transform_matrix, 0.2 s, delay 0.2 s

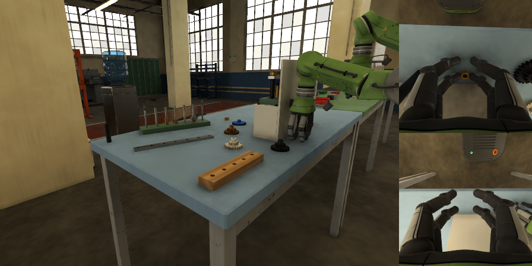R 306 -195 1013, 0 0 -100, -1 100 0, 30, tips 18 -23 147, 18 23 147, -18 23 147, -18 -22 146. L 420 49 876, 5 0 -100, 1 100 0, 16, tips 18 15 146, 18 -17 146, -18 -17 147, -18 16 147. Base. Camera 141 862 1118, 67 -69 -27, -72 -69 -3
right matrix: -1.000 -0.007 0.005 0.306 -0.007 1.000 0.002 -0.195 -0.005 0.002 -1.000 1.013; gripper: 0.030; thumb: 0.018 -0.023 0.147; index: 0.018 0.023 0.147; middle: -0.018 0.023 0.147; ring: -0.018 -0.022 0.146
left matrix: -0.999 0.013 0.045 0.420 0.013 1.000 -0.003 0.049 -0.045 -0.002 -0.999 0.876; gripper: 0.016; thumb: 0.018 0.015 0.146; index: 0.018 -0.017 0.146; middle: -0.018 -0.017 0.147; ring: -0.018 0.016 0.147
base: 0.000 0.000 0.000

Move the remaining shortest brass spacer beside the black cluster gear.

right matrix: -1.000 -0.006 0.005 0.306 -0.006 1.000 0.001 -0.195 -0.005 0.001 -1.000 1.013; index: 0.018 0.022 0.147; middle: -0.018 0.022 0.147; ring: -0.018 -0.023 0.147
left matrix: -0.999 0.013 0.045 0.420 0.013 1.000 0.000 0.050 -0.045 0.000 -0.999 0.874; gripper: 0.000; thumb: 0.018 0.008 0.143; index: 0.018 -0.005 0.142; middle: -0.018 -0.003 0.142; ring: -0.018 0.001 0.142
